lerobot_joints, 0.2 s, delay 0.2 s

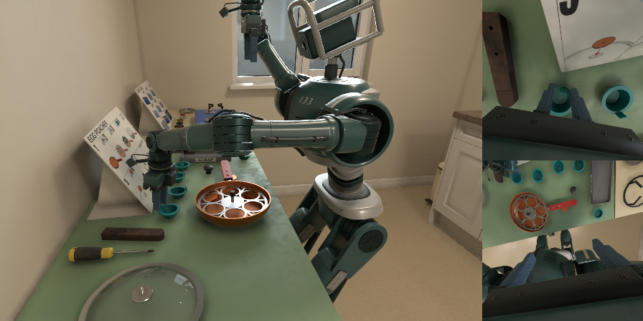R joints 149 38 -87 100 -32 115 -102, 247 -148 459, 0 0 -100, 0 -100 0, 110. L joints 96 13 -111 70 -82 68 -146, 560 42 42, 11 -5 -99, -39 -92 0, 30. Torso joints 379. Base. Camera 420 859 514, -13 -91 -38, -99 14 0
{"right_j1.pos": 148.9, "right_j2.pos": 38.1, "right_j3.pos": -86.6, "right_j4.pos": 100.4, "right_j5.pos": -32.4, "right_j6.pos": 115.2, "right_j7.pos": -102.1, "right_grip.pos": 100, "left_j1.pos": 95.8, "left_j2.pos": 12.5, "left_j3.pos": -110.7, "left_j4.pos": 70.5, "left_j5.pos": -81.6, "left_j6.pos": 67.9, "left_j7.pos": -146.4, "left_grip.pos": 27, "t1.pos": 379.1, "forward.pos": 0.0, "left.pos": 0.0, "turn_left.pos": 0.0}

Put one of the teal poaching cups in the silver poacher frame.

{"right_j1.pos": 148.9, "right_j2.pos": 38.1, "right_j3.pos": -86.6, "right_j4.pos": 100.4, "right_j5.pos": -32.4, "right_j6.pos": 115.2, "right_j7.pos": -102.1, "right_grip.pos": 100, "left_j1.pos": 95.8, "left_j2.pos": 12.6, "left_j3.pos": -110.7, "left_j4.pos": 70.5, "left_j5.pos": -81.6, "left_j6.pos": 68.0, "left_j7.pos": -146.4, "left_grip.pos": 0, "t1.pos": 379.1, "forward.pos": -0.2, "left.pos": 0.0, "turn_left.pos": 0.0}
